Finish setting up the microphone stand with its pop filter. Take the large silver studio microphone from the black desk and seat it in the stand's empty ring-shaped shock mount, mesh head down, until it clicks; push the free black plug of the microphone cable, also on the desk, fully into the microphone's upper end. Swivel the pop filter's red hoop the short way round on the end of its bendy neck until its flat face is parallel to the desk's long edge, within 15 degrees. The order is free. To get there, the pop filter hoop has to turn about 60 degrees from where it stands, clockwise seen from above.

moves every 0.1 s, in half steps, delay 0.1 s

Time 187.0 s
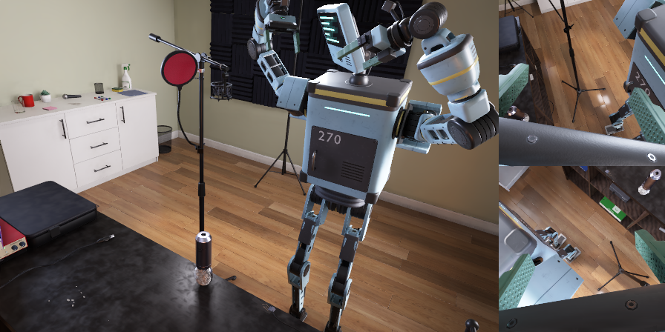C524 R532526575515585450406496465110e514530660 L574524500445553564583526550110e651555461

hold
R493486489493494499500
R484464472481484495500
R478452461475476493500
R476450460472474493500
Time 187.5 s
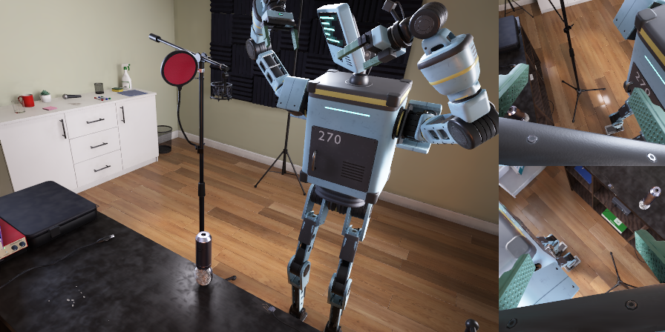C524 R530521571521580444409495458110e512530658 L574524500445553564583526550110e651555461

R477450465472474493500
R479452472474476491500
R481454476474476491500
R481454479471474492500
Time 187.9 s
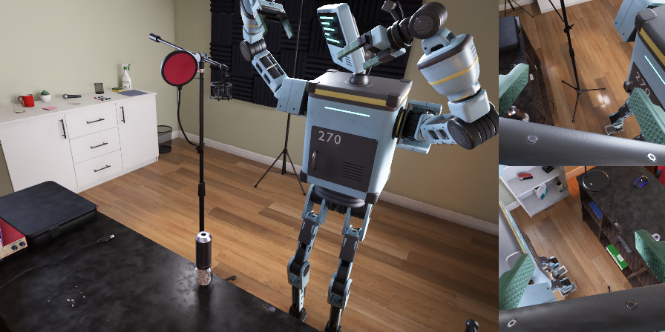C524 R525509563539564434420488441110e504531651 L574524500445553564583526550110e651555461

R480458486471474492500
R479460491474476491500
R481460498474476491500
R482462503471476492500
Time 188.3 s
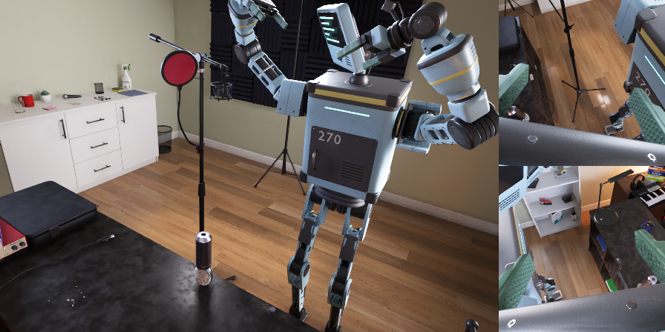C524 R520500561555547431431479430110e498533647 L573524500445553564583526550110e651555461

R482464509471478492500
R480468515471478492500
R481472523471480492500
R482476529468480492500
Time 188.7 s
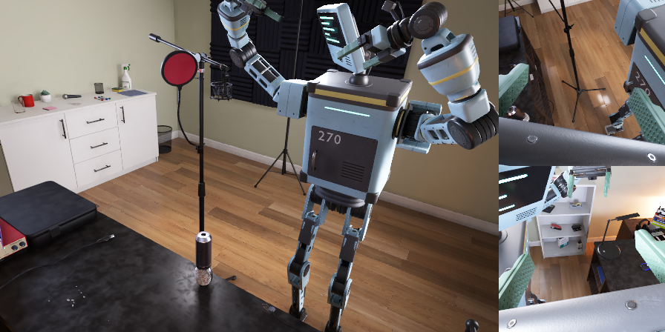C524 R516492564569528433441467426110e493538646 L573524500445553564583526550110e651555461

R481478539468482492500
R481482546468484492500
R482490557467486493500
R483496566465488495500
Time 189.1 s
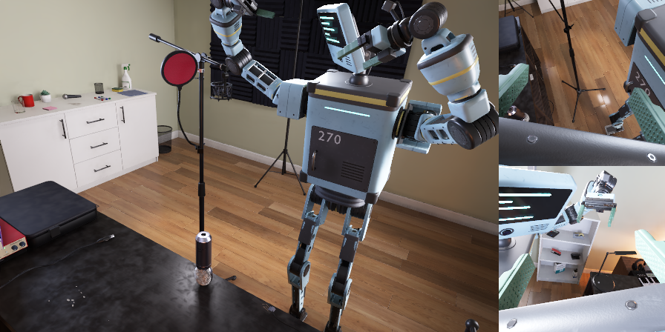C524 R512489574577508437448452430110e489548648 L574524500445553564583526550110e651555461

R481502574464490494500
R480508582465494492500
R481518590465498492500
R479526596465504492500
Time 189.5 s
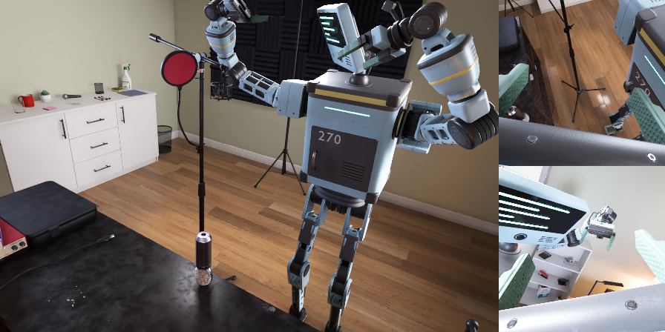C524 R507490592580487441448437443110e485567651 L574524500445553564583526550110e651555461

R474534595465508489500
R474542589469512488500
R469548576473516483500
R466552560476518478500e506612477
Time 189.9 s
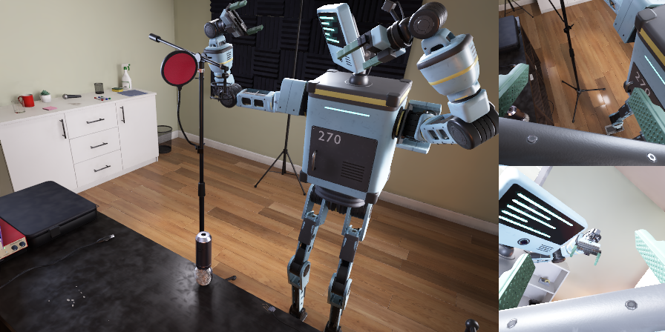C524 R501499612572465440437431465110e482593648 L573524500445553564583526550110e651555461

R465558543482518475500e516606480
R465562531486520473500
R463568517491520472500
R464576509494520472500
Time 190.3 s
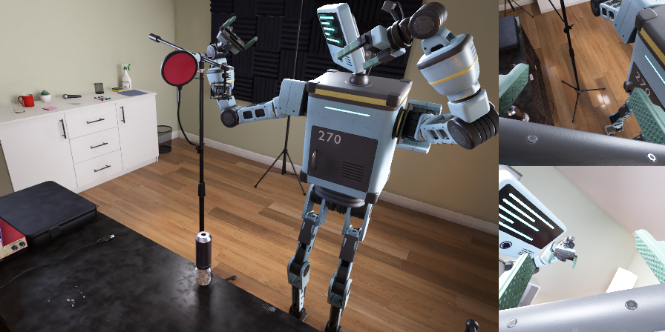C524 R494512619553445436420443483110e487616643 L573524500445553564583526550110e651555461

R467586509498522470500
R470596512503524471500e568594496
R476602517507522472500e577584503
R482604522510522475500
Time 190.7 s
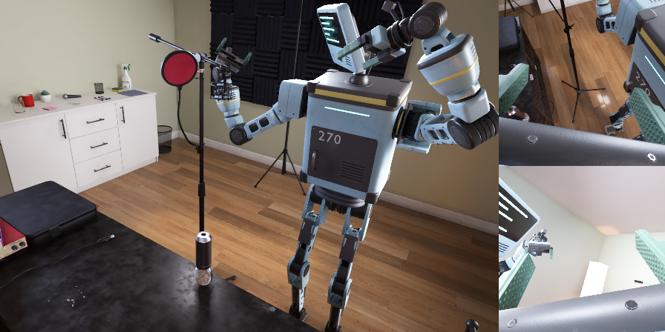C524 R487533622528436428408462498110e502636641 L573524500445553564583526550110e651555461

R489604527515522476500
R492604532519522477500
R497602539519522477500
R500600544519522477500
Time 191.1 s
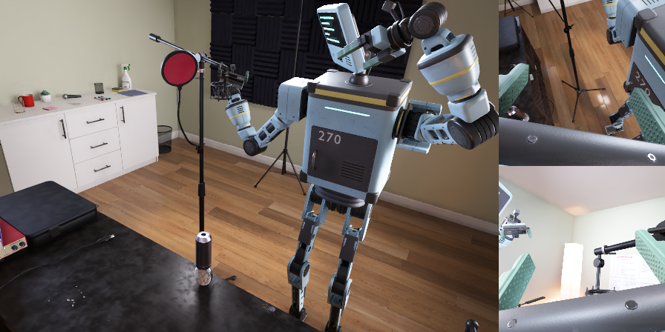C524 R485553628506441419403477509110e515646643 L574524500445553564583526550110e651555461

R503598547519522477500
R504592549519522477500
R505588551519522477500
R505586553516522477500
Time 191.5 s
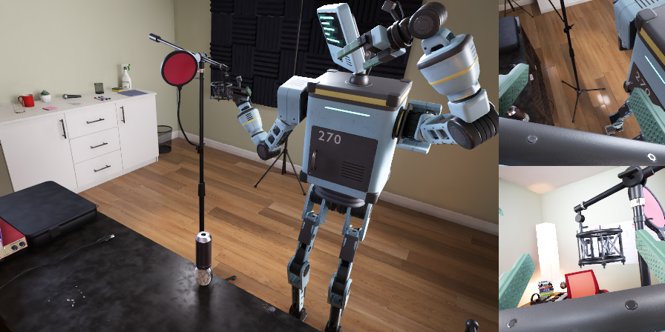C524 R486574639482454413403492524110e533652646 L574524500445553564583526550110e651555461

R506564541512516482500
R503528518
hold
hold
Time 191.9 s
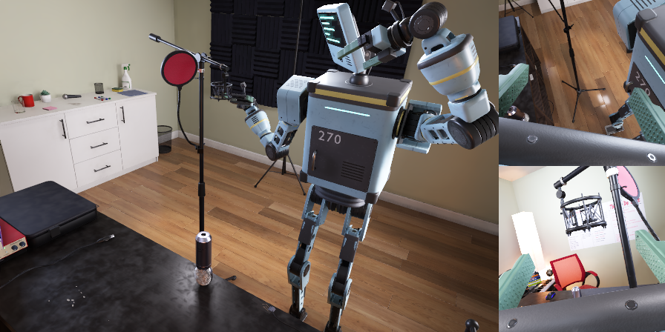C524 R487585646470462412405500533110e544653649 L574524500445553564583526550110e651555461

hold
hold
Re511498506
Re534492522
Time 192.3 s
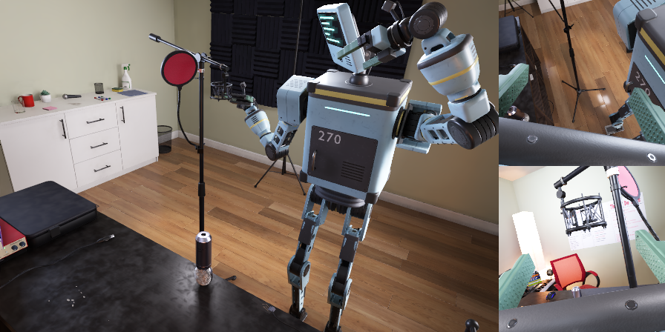C524 R487585646470462412405500532110e545653649 L574524500445553564583526550110e651555461

Re554482539
Re560476544
R502498501e560470544
Re556466543
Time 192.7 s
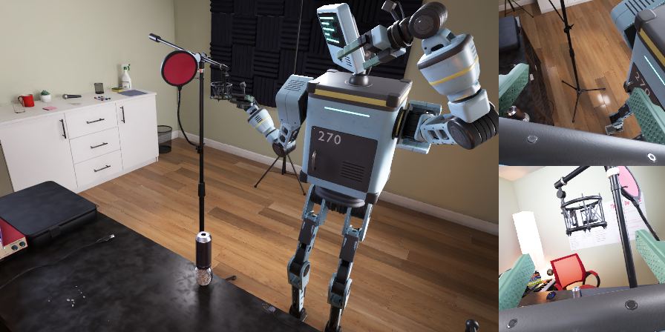C524 R486585646470463412405500532110e554650656 L574524500445553564583526550110e651555460

Re552460540
R500500500e548460539
Re544456538
R500498500e542450540
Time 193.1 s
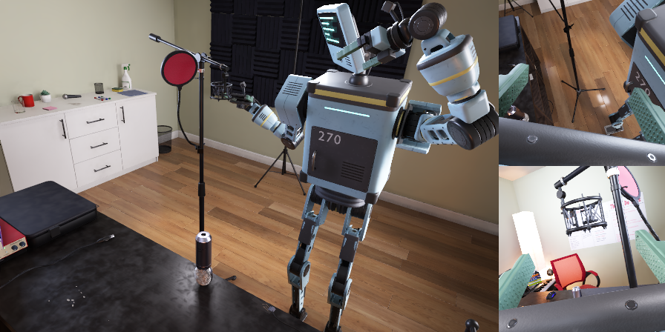C524 R486585646470463412405500532110e565642665 L573524500445553564583525550110e651556460

Re538446539
Re535444536
R500500500e529448531
R500498500499500502500e516468518
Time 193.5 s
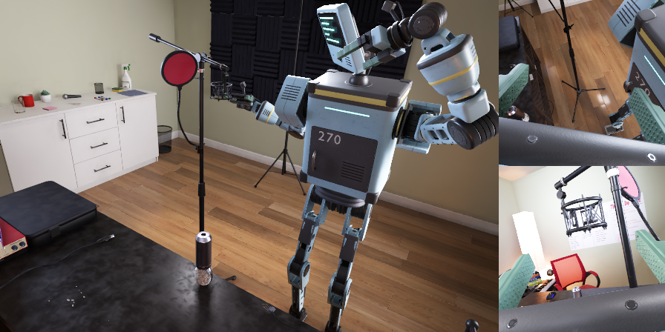C524 R486585646469463412406501533110e575627675 L574524500445553564583526550110e651555460

hold
hold
hold
hold
R506522458504494498500
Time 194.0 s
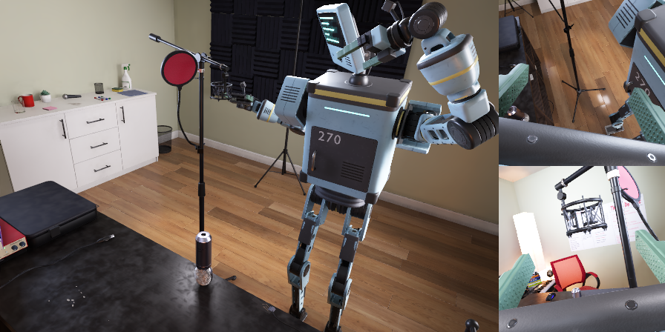C524 R486585646470462413405500533110e575626676 L574524500445553564583526550110e651555460

R512546419507486498500
R513552402510484498500
R510552402510486498500
R507552403510488498500e496516489
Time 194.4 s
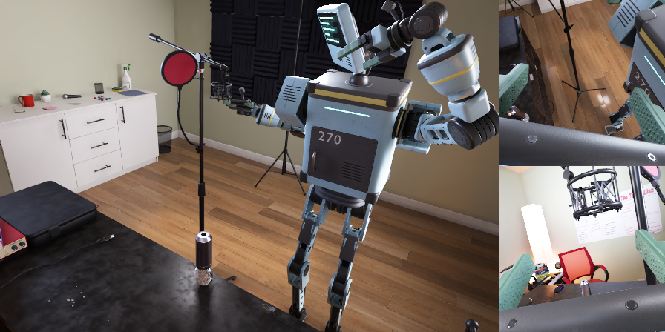C524 R488592632476466409403500525110e576629673 L574524500445553564583526550110e651555460

R507552403508490499500e492514491
R504550403508492499500
R499548403510494498500
R494548402510496498500
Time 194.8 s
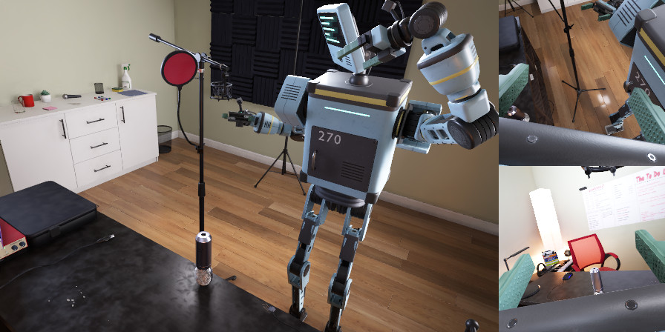C524 R490603610483472405402500517110e574634670 L574524500445553564583526550110e651555461

R490546402508498499500
R484544402507502498500
R477544404508508496500e466518491
R470544404507514495500e461518491
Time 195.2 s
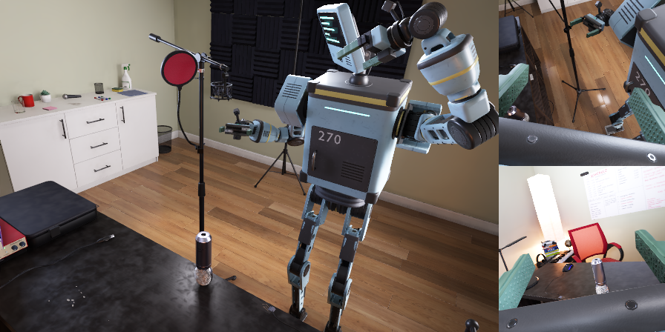C524 R487615586484478404401500517110e566640666 L574524500445553564583526550110e651555461

R463544406508520494500e460520483
R458544409506524492500e457522480
R457554413506526489500e452516486
R460554413503526487500
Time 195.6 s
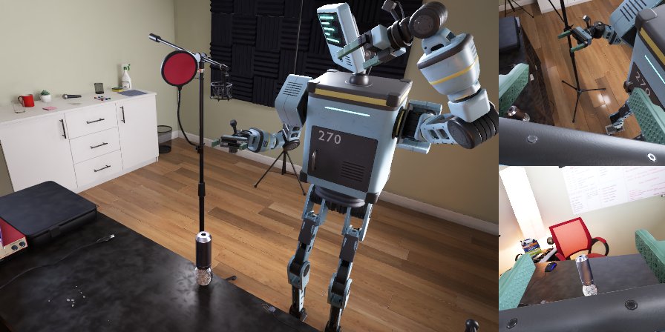C524 R481623568471483406404504529110e559644663 L573525500445553564583525550110e651556460

R467564417504524485500
R478572420504518483500
R484572418505514481500
R491572416508512481500e365470491
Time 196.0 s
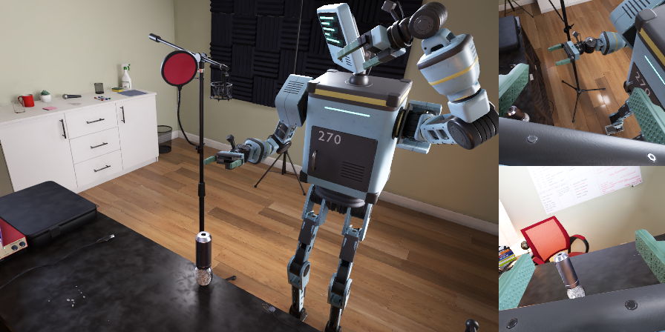C524 R474638547453489412412514545110e539646659 L574524500445553564583526550110e651555461

R496570417510510482500e371476465
R497564412514510480500e386488441
R499552406518510481500
R501542400522510482500
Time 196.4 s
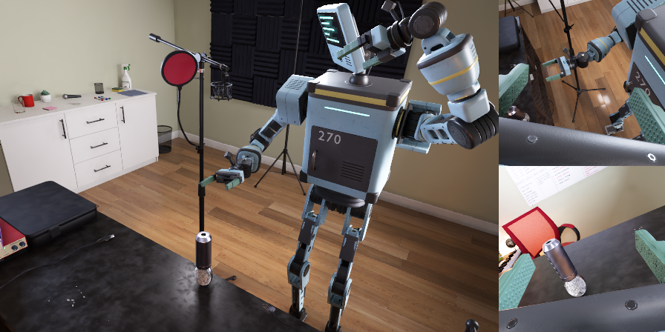C524 R473652528446503416418522554110e515644647 L573524500445553564583526550110e651555461

R501528398525510485500
R499512396528510484500
R498498398531510484500e458504371
R498484401533510485500
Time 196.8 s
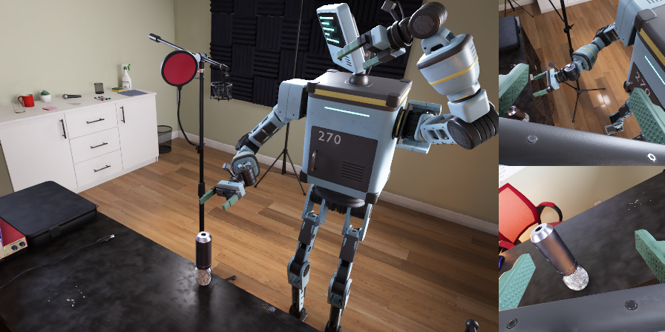C524 R473657508441522422425520563110e504644628 L573524500445553564583526550110e651555461

R499474403534508487500
R495464408534506487500
R494458412534506487500
R494450415534506487500
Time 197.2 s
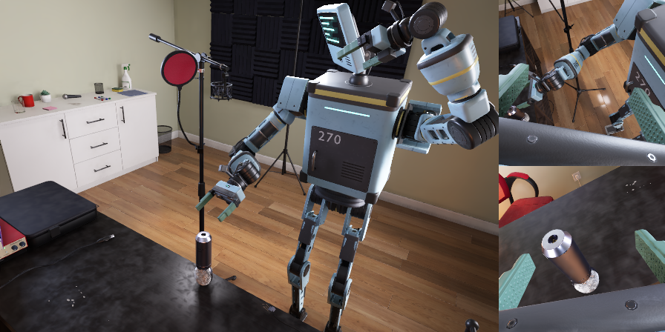C524 R472653488440547435431510572110e498642598 L574524500445553564583526550110e651555461

R495448424531504487500
R498464455519502492500
R499486486505500497500
R499500502
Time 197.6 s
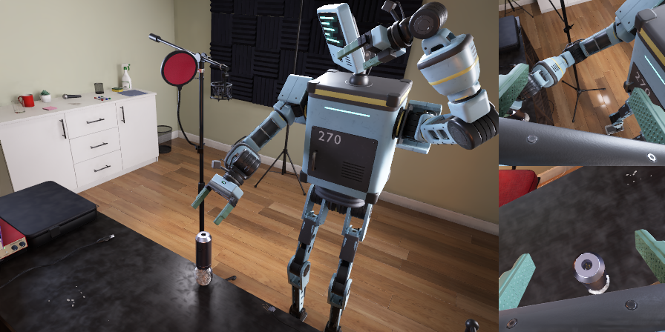C524 R471643472442564450434499575110e498631573 L574524500445553564583526550110e651555461

R499498502
R500502500499500502500
R501518498492502509500
R503536500486504517500
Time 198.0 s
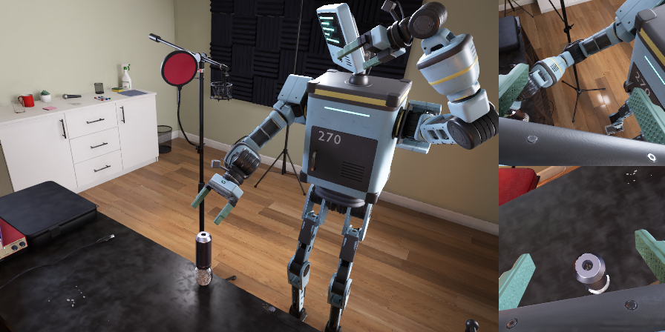C524 R471643472443564449433500575110e498631574 L574524500445553564583526550110e651555461

R505544504484506520500
R506542502481504520500e527540527
R507542501481504520500e529538524
R506540502482504519500
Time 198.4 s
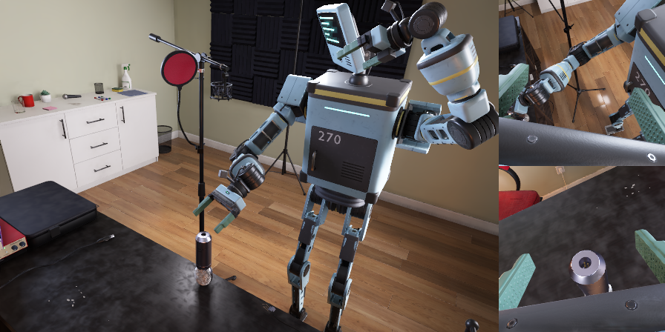C524 R472653473432547444436500577110e504640580 L574524500445553564583526550110e651555461

R504524501490502512500
R502510501
R500500500499500502500
hold
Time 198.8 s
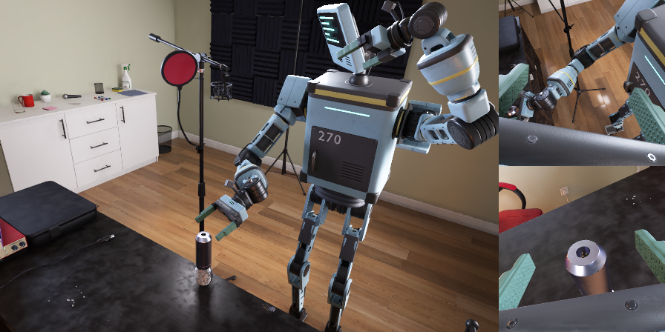C524 R473657473428538442437500578110e505643581 L574524500445553564583526550110e651555461

hold
R495528496492502509493
R491558492486502517486
R492574494485502521500
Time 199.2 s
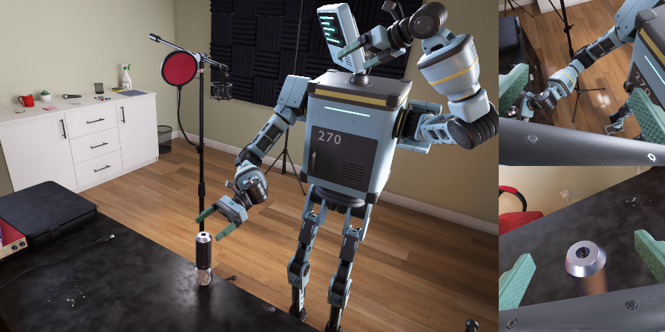C524 R472661472426532441438500578097e508645581 L574524500445553564583526550110e651555461

R492566494484502523493
R492568494482500522500
R491566492484500520490
R489558488486500517500
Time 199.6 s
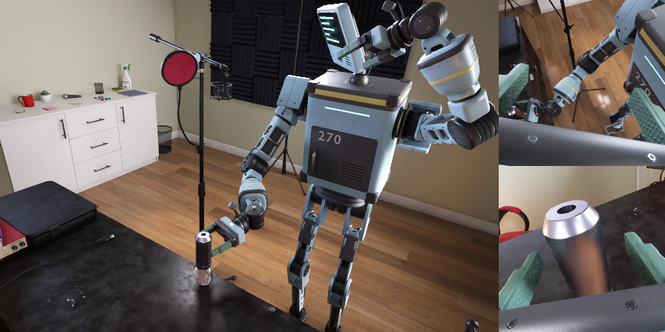C524 R470676471422511439439500579082e516648577 L574524500445553564583526550110e651555461

R486544486490500512489
R482534488492502509500
R480530486495502506500
R485520490497500503500
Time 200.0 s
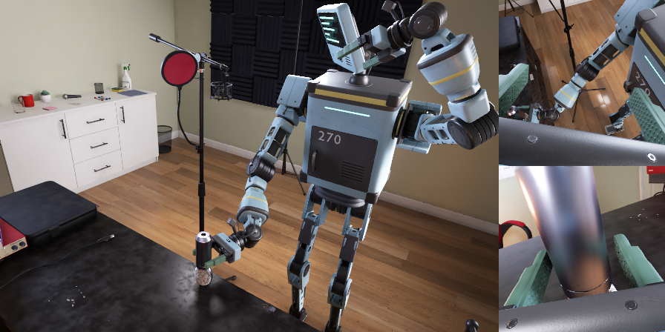C524 R466685468421498439439500579068e522644563 L574524500445553564583526550110e651555461

R493508496
hold
hold
R499500502500500500460
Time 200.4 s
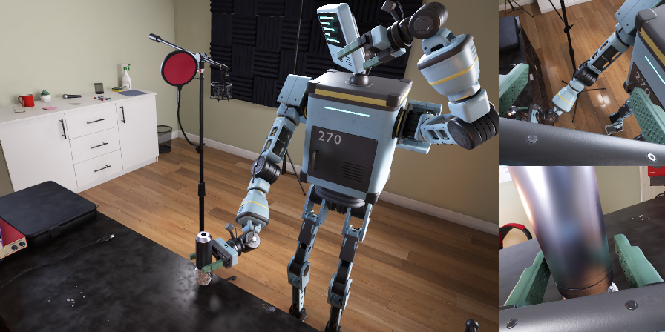C524 R465686467421497438438500579068e524642561 L574524500445553564583526550110e651555461

R499500502500500500460
R500502500500500500460
R499502502500500500460
R499502502500500500490
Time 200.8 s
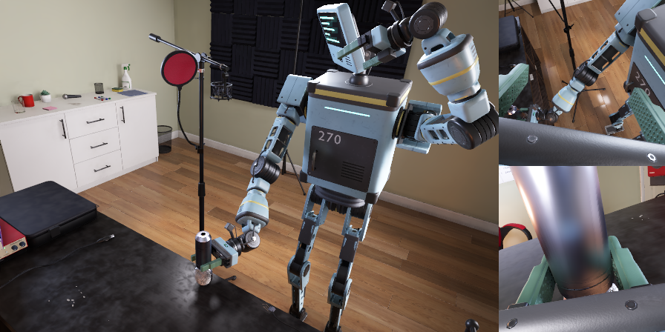C524 R465686467421497438438500579052e524642561 L574524500445553564583526550110e651555461

R499502502502502501490
R499502502502502501490
R499502502500500500500
hold
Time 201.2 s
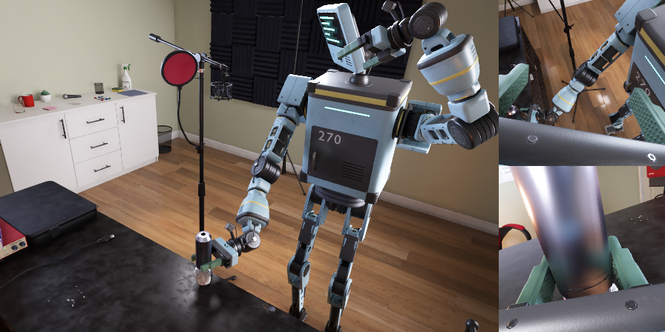C524 R465686467421497439439500579052e524642560 L574524500445553564583526550110e651555461

hold
hold
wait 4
Re511506499
hold
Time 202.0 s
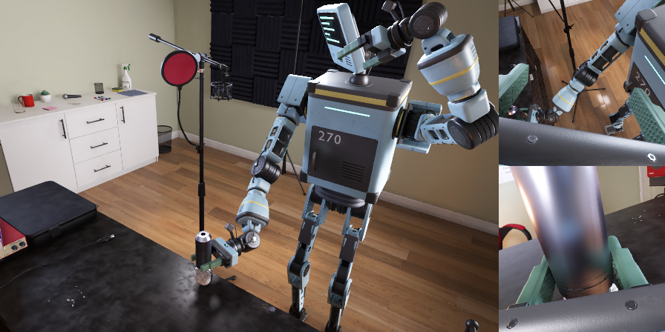C524 R465686467421497439439500579052e525643561 L574524500445553564583526550110e651555461

Re513506500
hold
Re512508502
hold
